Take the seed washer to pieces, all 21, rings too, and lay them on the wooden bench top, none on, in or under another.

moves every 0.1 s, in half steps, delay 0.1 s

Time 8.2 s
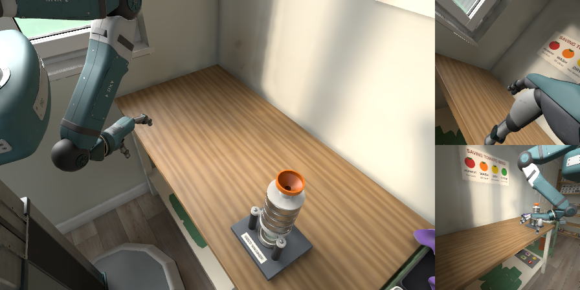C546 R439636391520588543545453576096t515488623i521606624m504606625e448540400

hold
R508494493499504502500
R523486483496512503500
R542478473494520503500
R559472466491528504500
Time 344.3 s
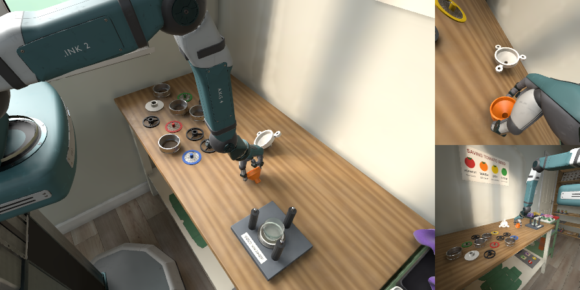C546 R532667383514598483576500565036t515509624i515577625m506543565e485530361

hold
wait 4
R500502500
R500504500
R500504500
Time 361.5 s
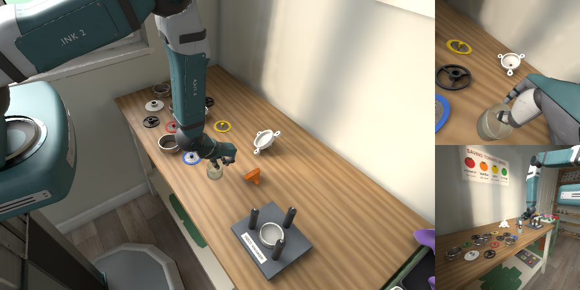C546 R506665389497600508592500540009t515530624i516565626m506542571e480525368

R498474499m500501502
R498458499
R497450501m500501502
R499458502
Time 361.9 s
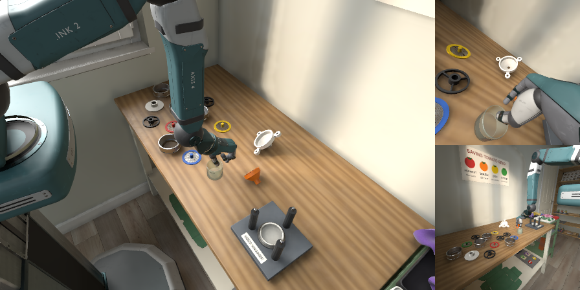C546 R506659389497600508592500540009t515530624i515565626m506543573e479520367

R499476502
hold
R500500500
hold
R502498496500502500500t500498500i500502500
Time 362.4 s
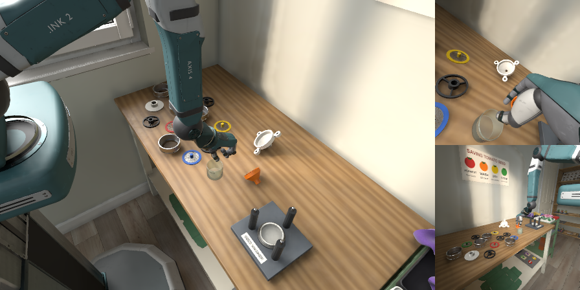C546 R506655389497600508592500540009t515530624i515565626m506543574e476515366

R508488489500504500500
R516476479500506500500
R526466469500510500500
R534460459500512500500
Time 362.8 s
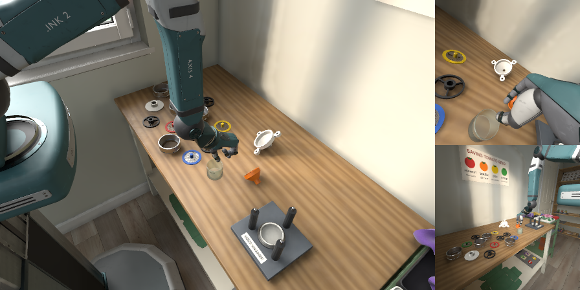C546 R507652387497600508593500538012t515528624i515566626m506544574e476512364

R542456443500516500500
R549460431500520500500
R555472423500522500500
R557482420500522500500
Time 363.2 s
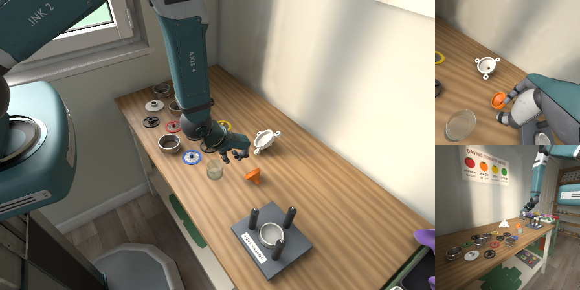C546 R515644376498600509596500527012t515528624i515566626m506544574e476505355

R558486418498522499500
R556486419498520499500
R555486420500520500500
R555488420500520500500
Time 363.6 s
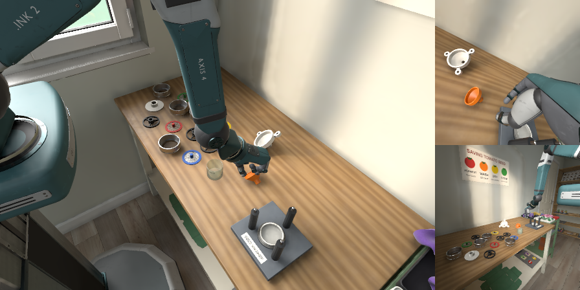C546 R527640360499600509599500512012t515528624i515566626m506544574e479503344

R555490420500520500500
R554494418500518500500
R551498414500518500500
R547508414498518499500
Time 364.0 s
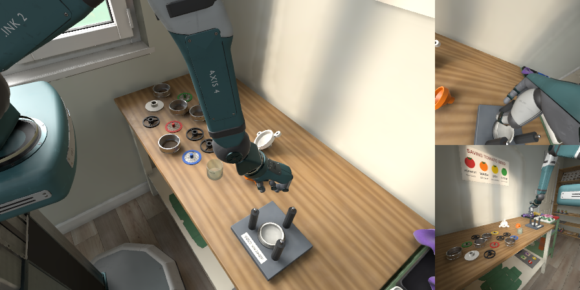C546 R538638344500600509600500498012t515528624i515566626m506544574e481503334

R541526424498516499500
R532544442500512500500
R517558464
R508556481499504497500
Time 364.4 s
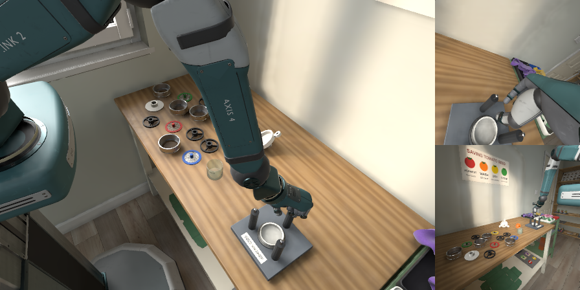C546 R546643330501600509599501487012t515528624i515566626m506544574e484509326

R504544493
R502528496
hold
hold
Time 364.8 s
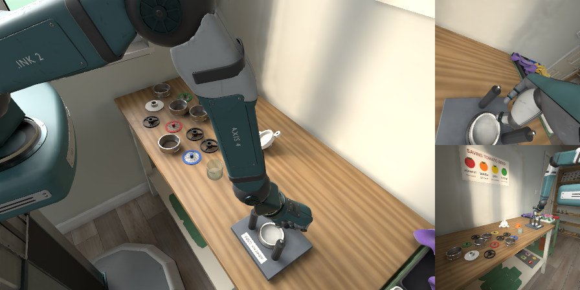C546 R548653327502600509599500485012t515528624i515566626m506544574e488518324

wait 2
R500500500t500503500i500496500
R500504500i500496499
R501510498t500502500i500497500
R501512498t500502499i500497499
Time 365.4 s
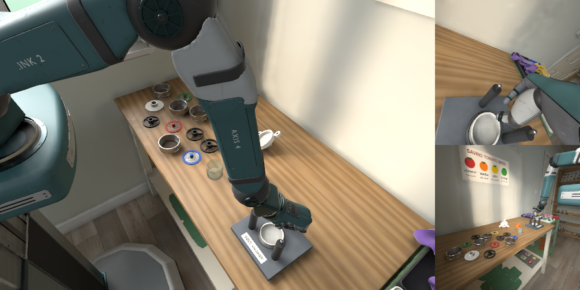C546 R548653327502600509599499485009t515530624i515564625m506544574e489518324

R501512498t499500500i500501500
R500510500t500504499i501496499m500500499
R500510500t500509498i501492498m500500497
R500510500t501512497i501489497
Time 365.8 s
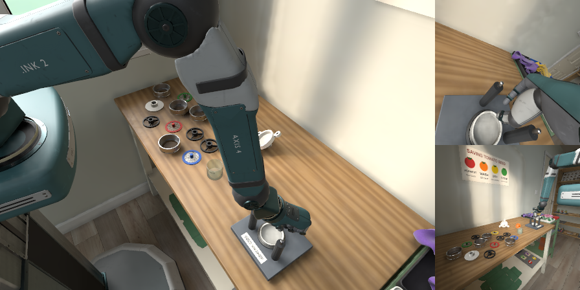C546 R548656327502600509599499485006t515531624i516562625m506544574e489520324

R500512500t500496501i499504501m500500501
R500512500t500498501i500502501m500500502
R500512500t500494502i499507502
R500512500t500497501m500500501
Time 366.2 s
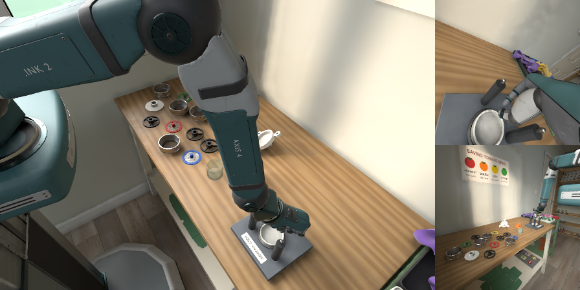C546 R548658327502600509599499485001t515535623i516558624m506544573e490523324

R500512500i499503501
R500510500
R498512499
R498512499
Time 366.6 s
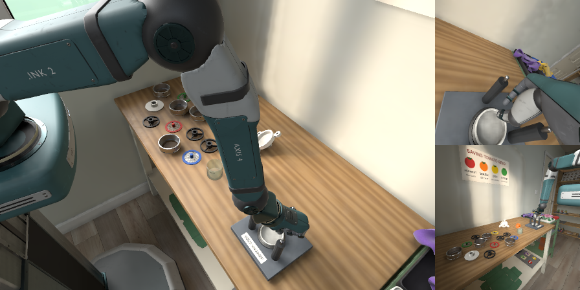C546 R548661327502600509599499485005t515532624i515561625m506544574e491525324

R500508500
hold
hold
hold
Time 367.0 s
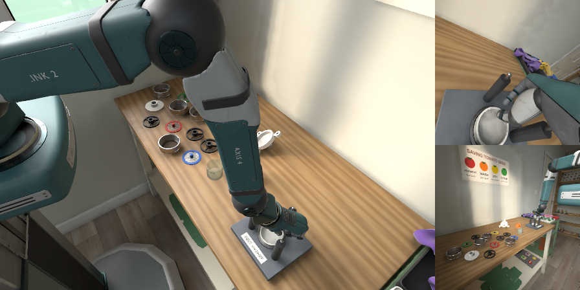C546 R548662327502600509599499485005t515532624i515562625m506544574e491526324

R500500500
R500504500
R500508500
R500510500
R500510500
R498510499
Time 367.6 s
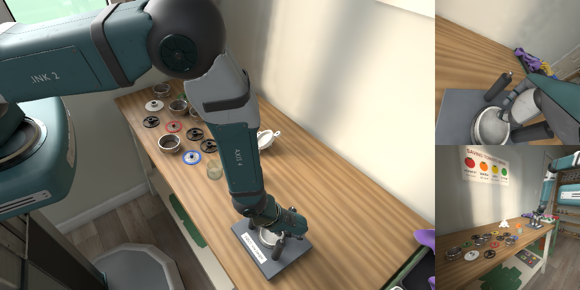C546 R548663327502600509599499485005t515532624i515562625m506544574e492527324

R500508500
R502508501
R502508501
R500510500
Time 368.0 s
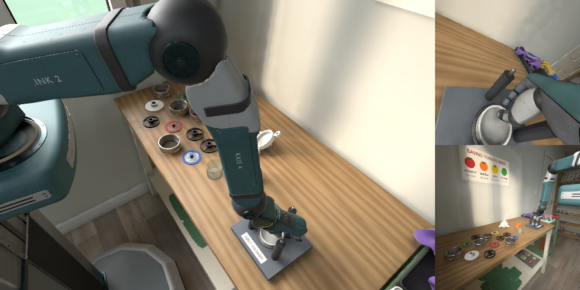C546 R548665327502600509599499485005t515532624i515562625m506544574e492529324

R500500500
hold
hold
hold
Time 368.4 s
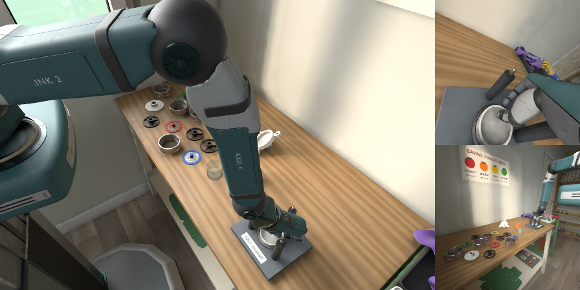C546 R548666327502600509599500485005t515532624i515562625m506544574e492529324

hold
hold
R496498500t500504500i501495500
R493498501
R493498501t500504500i501494500
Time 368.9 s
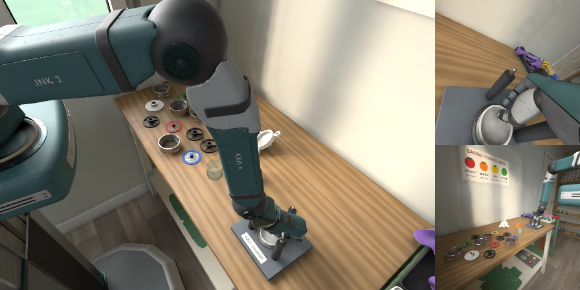C546 R548666327502600509599499485004t515533624i516561626m506544574e492529324

R497498501t500504500i501495500
Ri500495500
Rt499504500i500495499
Rt500504500i500499499
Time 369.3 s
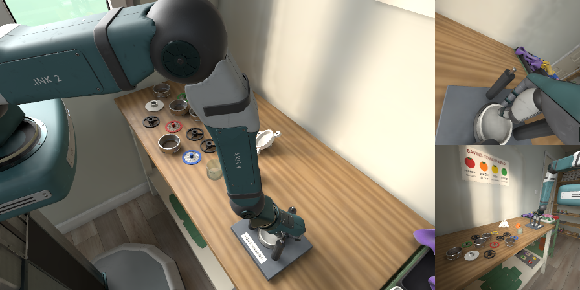C546 R547665327502600509599499485000t516538624i517554626m506544574e492529324

Rt500504499i501494498m500500499
Rt501509496i502488496m500500497
Rt502513495i503483494
Rm500500497
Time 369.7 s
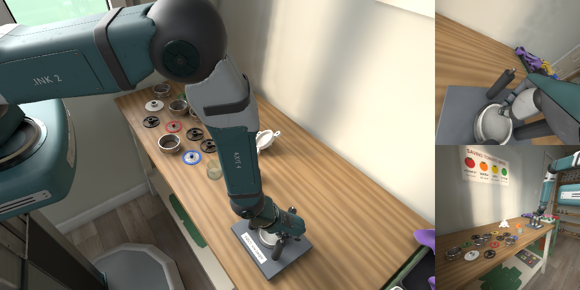C546 R547665327502600509599499485000t515539624i516553626m507544573e492529324

Rm500500497
Rt501513495m500500497
Rm500500497
hold
Rm500500497
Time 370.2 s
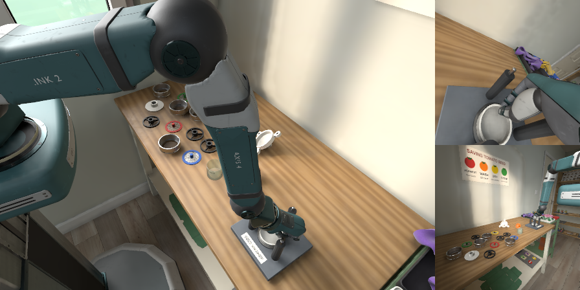C546 R547665327502600509599499485000t515540624i517552626m507544568e492529324

hold
Rt502513495m500500497
R498498499
R498494499
R500492500m500501498
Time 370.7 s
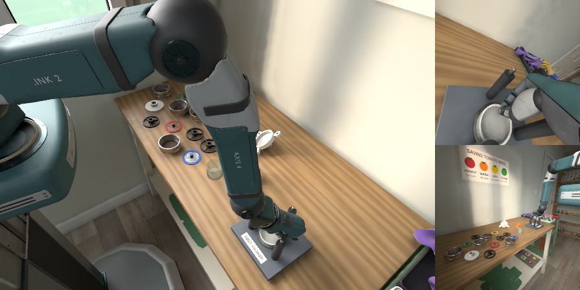C546 R547665327502600509599499485000t515540624i517552626m507544564e492529324

R500492500
R500492500
R500490500
R500490500
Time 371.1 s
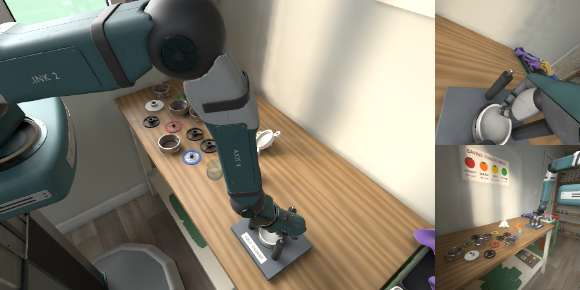C546 R547663327502600509599499485000t515539624i517552626m507545562e491527324

R500490500
hold
hold
hold
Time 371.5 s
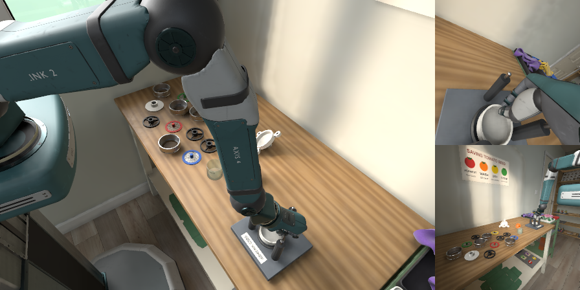C546 R547662327502600509599499485000t515539624i517551626m507545562e491526324

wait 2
R500488500
R499476502
R499460502
R499446502
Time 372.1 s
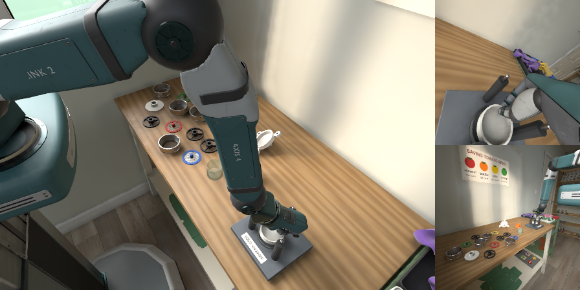C546 R547660327502600509599499485000t515539624i517551626m507545562e490524324

R500434500
R502426501
R501424507499498502500
R502430517499496502500
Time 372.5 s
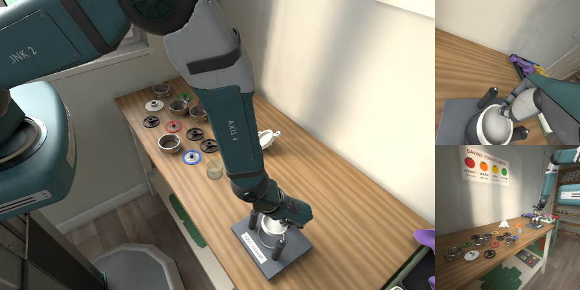C546 R547647327502600509599499485000t515539624i517551626m507545562e486512324

R504448539499492502500t504514495i502487495
R508468561500488500500
R508486573500486500500
R510498578500484500500
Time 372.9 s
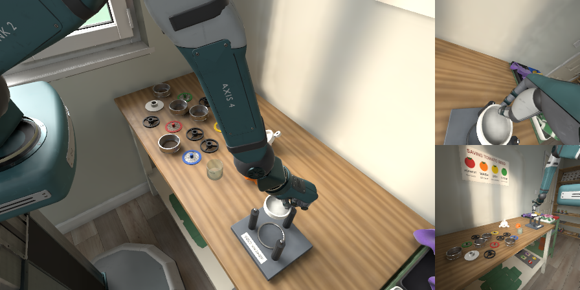C546 R548635334501600509600500491000t516540624i518551626m507545562e481503328

R514508578500484500500
R521514575500486500500
R527522572500488500500
R531528569502488501500
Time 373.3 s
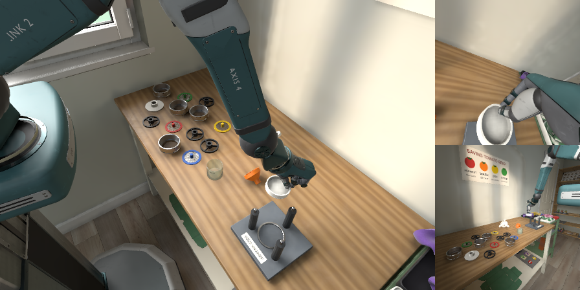C546 R551636350500600508600500502000t516540624i518552626m507545562e482506336

R532530567500490500500
R531530565500490500500
R534530564501490498500
R535532565501490498500
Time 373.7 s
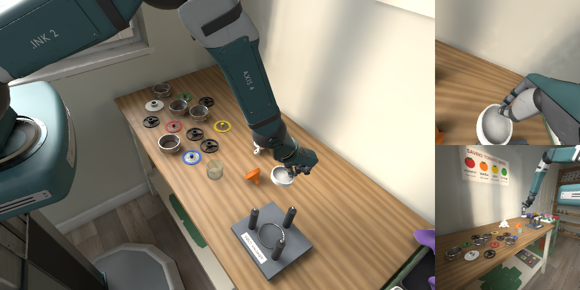C546 R557643363499600508600500509000t516540624i518552626m507545562e485515343

R533538561500492500500
R528546554500492500500
R519560540
R513568523501498498500
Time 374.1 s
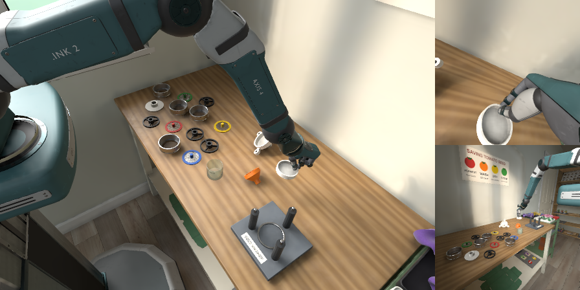C546 R564651375498600508599501516000t516540624i518552626m507545562e488526349

R508564511
R505552507
R504538505
R501528503
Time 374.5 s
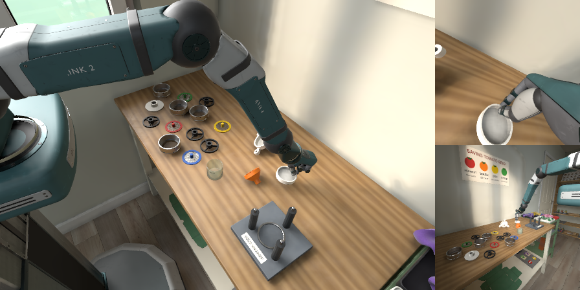C546 R567663379498600509599500517000t516540624i518552626m507545562e490540351

R500516500
hold
hold
hold
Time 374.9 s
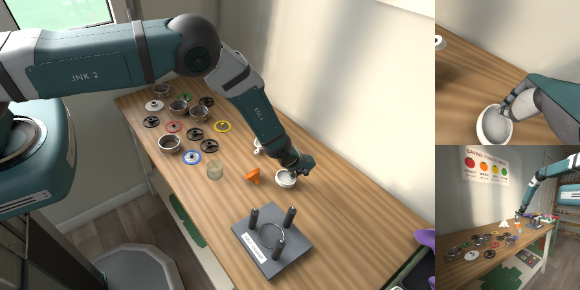C546 R567667379498600509599500517000t516540624i518552626m507545562e491544351

R500502500500498500500
R500506500
R499508502
R499508502500500500500
R499508502t504514495
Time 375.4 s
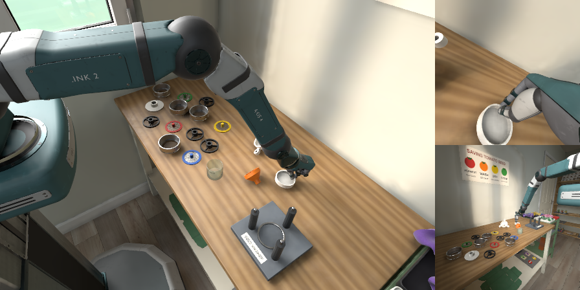C546 R567668379498600508598500518000t516540624i518552626m507545562e491545351

R500508500
R501510498
R501510498
R500510500
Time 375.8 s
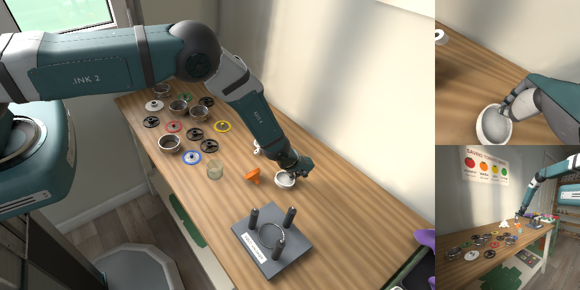C546 R567670379498600508598500518000t517540624i518552626m507545562e491546351

R500500500
hold
R500500500
hold
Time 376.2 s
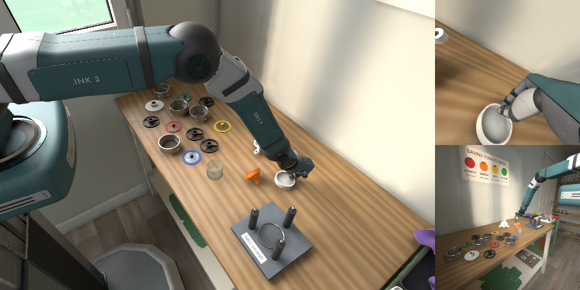C546 R567670379499600508598500518000t517540624i518552626m507545562e491547351

hold
hold
Rt502508497i500491496
Rt500501500i500498500
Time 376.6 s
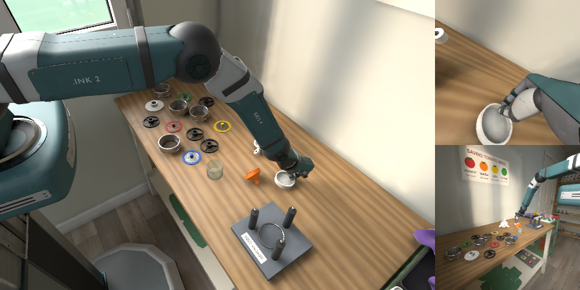C546 R567670379499600508598500518000t517540624i518552626m507545562e491547351

Rt500498500i500502500
Rt500497500i500504500
Rt500493500i500510500m500500502
Rt499490500i498511499m500499506
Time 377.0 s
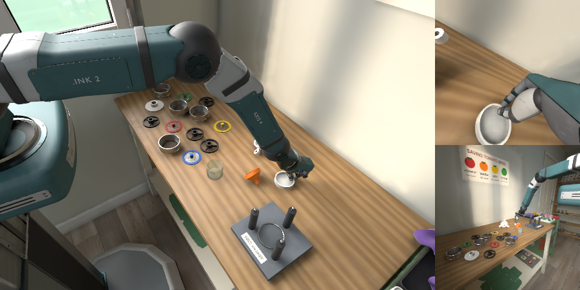C546 R567670379498600508598500518000t516537624i518555626m507545562e491547351

Rt499494500i498507500m500498507
Rt499498500m500499507
Ri499500500m500500505
hold
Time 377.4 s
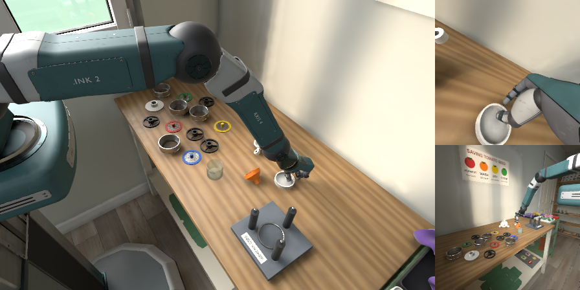C546 R567670379498600508598500518009t516530624i516564626m507543570e491547351

R500492500m500500502
R498474499m500500502
R498458499
R498450499
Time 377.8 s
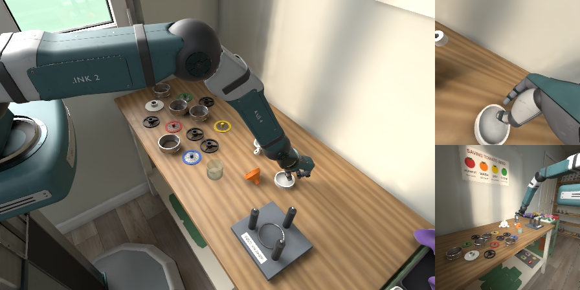C546 R567668379498600508598500518008t515530624i516564625m507543573e491544351

R500458500
R500478500
hold
hold
